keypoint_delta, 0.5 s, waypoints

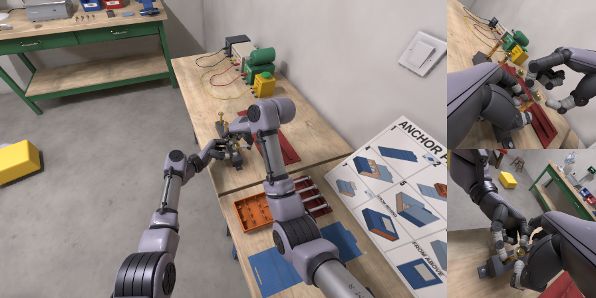R 52 558 458, 1 100 1, -87 0 49, 15, tips 15 26 109, 23 68 109, 5 43 74, -11 40 66, -27 38 60. L 40 586 456, 99 16 2, 2 0 -100, 18, tips 15 -30 125, 22 -63 126, 5 -64 125, -11 -40 66, -27 -38 59. Base. Head -16 52. Camera 1457, 0 78 62, 100 0 0

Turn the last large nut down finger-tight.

R502499502501500505495500491t500500500i500501500m500500499r500500500l500500500 L500500500500500495500500504t500500500i500500500m500500500r500500500l500500500 B500500500
